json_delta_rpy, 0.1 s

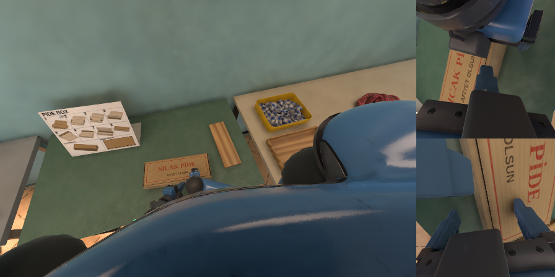R 274 -9 54, 33 -4 -94, 93 -15 33, 93. L 259 67 96, 54 -49 -68, -77 4 -64, 0. Base. Camera 91 -20 841, 45 -15 -88, -31 -95 0

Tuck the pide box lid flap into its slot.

{"right": {"position": {"x": -0.1, "y": 0.0, "z": -1.8}}}
